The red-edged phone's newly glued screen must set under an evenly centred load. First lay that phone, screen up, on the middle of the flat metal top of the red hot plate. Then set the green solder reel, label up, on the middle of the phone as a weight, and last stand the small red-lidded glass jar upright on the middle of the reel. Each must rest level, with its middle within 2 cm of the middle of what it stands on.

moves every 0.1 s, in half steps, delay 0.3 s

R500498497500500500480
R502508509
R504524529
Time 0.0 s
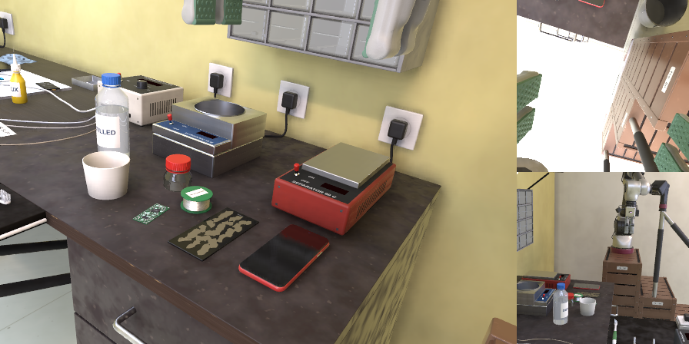C524 R507506316500600500583500445112

R510546553
R512562570
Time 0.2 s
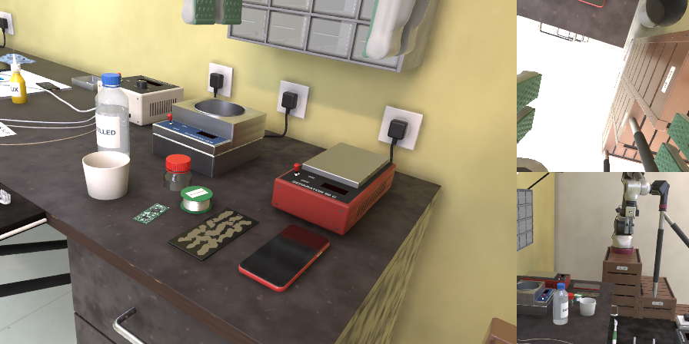C524 R507506316500600500583500445112

R514572581
R513574586
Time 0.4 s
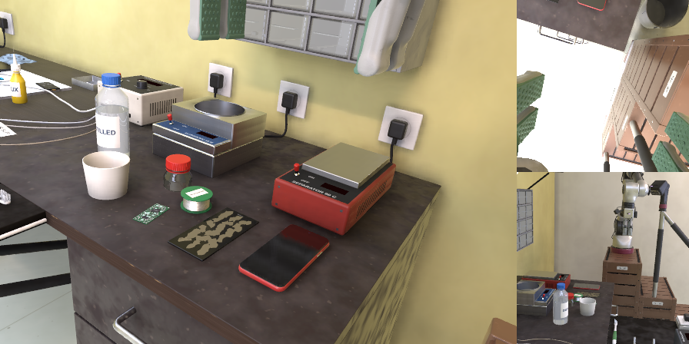C524 R507511321500600500583500445093

R514576584
R514578581
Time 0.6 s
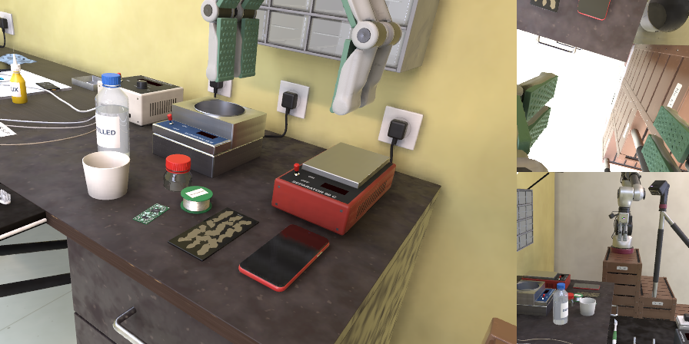C524 R508516327500600499583500445092

R515582579
R513586574
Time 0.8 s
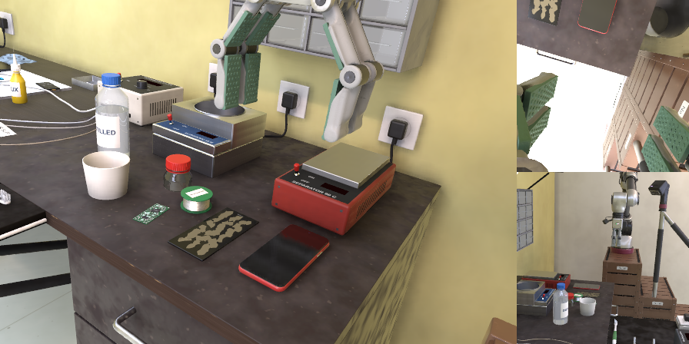C524 R510526338500600499583500445092

R512592567503502500500
R511596560
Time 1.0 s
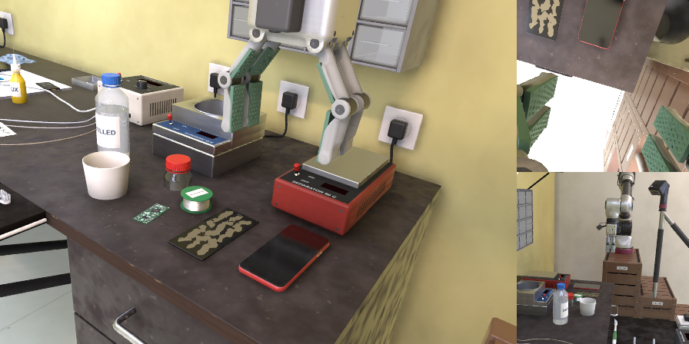C524 R511532345500600499583500445092

R509600551
R508604544
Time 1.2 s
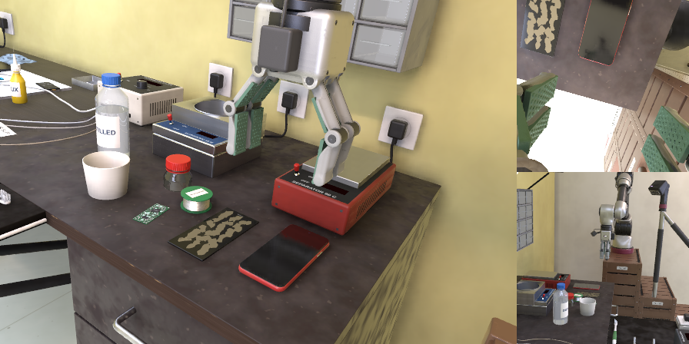C524 R512544354500600499583500444092

R505604533
R506604524
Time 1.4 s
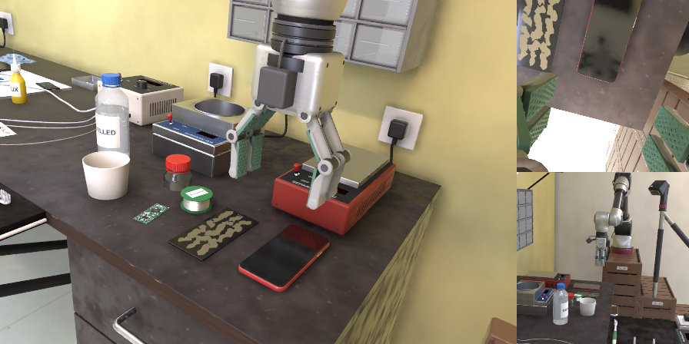C524 R513554360500600499583499444092

R504590513
R501572504
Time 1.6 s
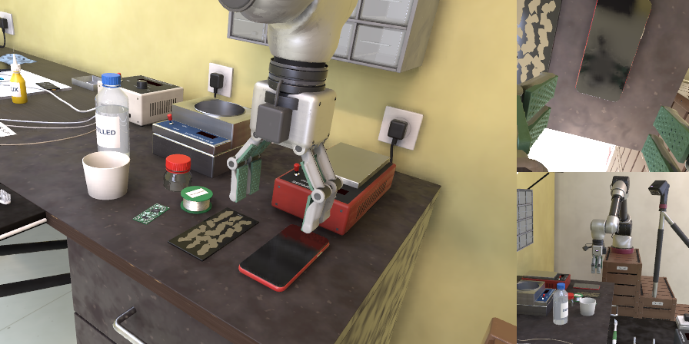C524 R514565364500600499583499444092

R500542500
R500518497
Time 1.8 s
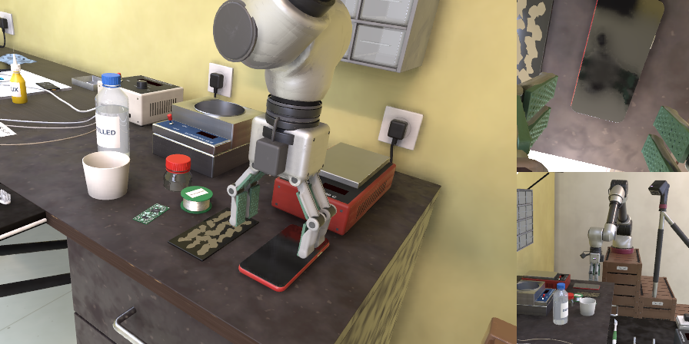C524 R514575365500600499583499444092

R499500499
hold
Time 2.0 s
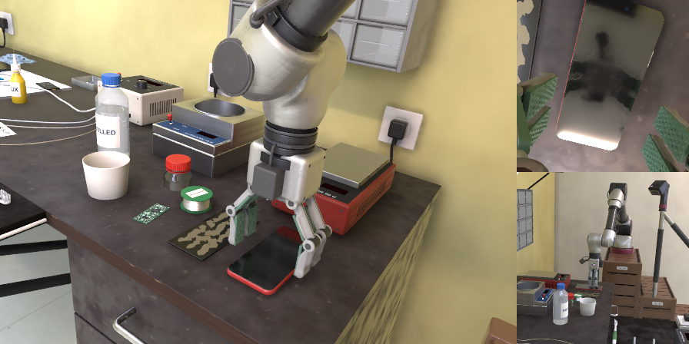C524 R514581366500600500583500444092

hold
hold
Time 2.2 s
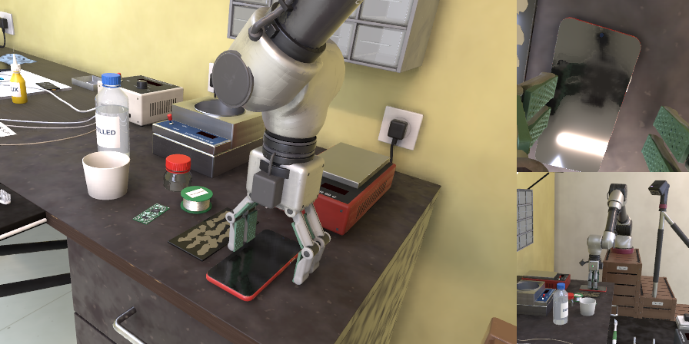C524 R514581366500600500583500444092

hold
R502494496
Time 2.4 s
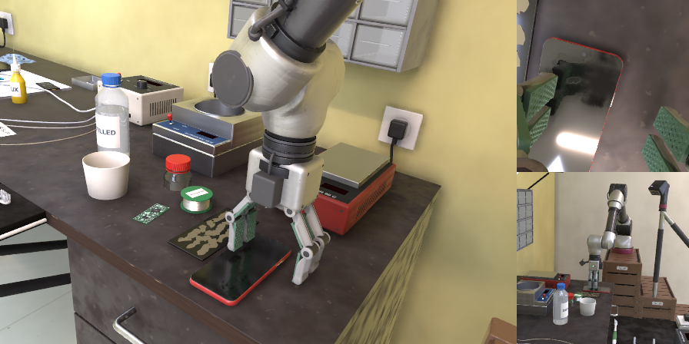C524 R514581366500600500583500444092

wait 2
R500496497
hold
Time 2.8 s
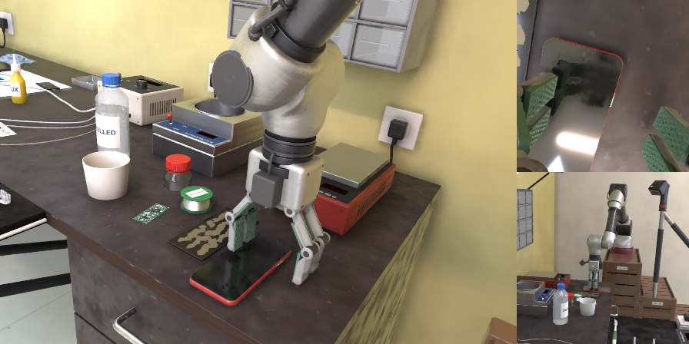C524 R514581366500600500583500444092

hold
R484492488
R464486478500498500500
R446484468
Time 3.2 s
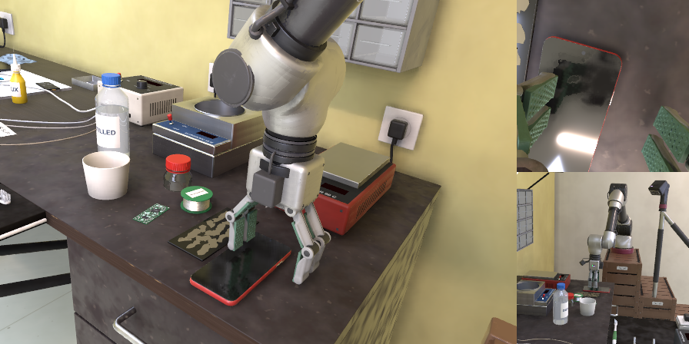C524 R514581365500600500583500444092

R441488464500496500500
R449502468
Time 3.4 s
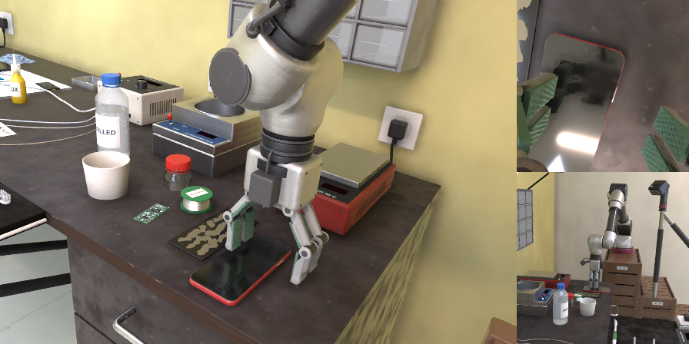C524 R511580364500600500583500444092

R464512478
R484512488
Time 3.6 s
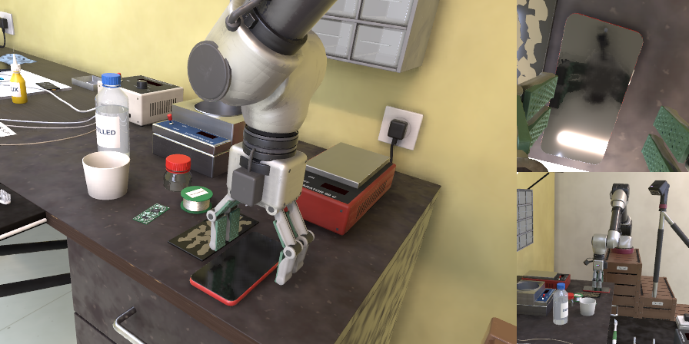C524 R505579360500600500584500445092

hold
hold
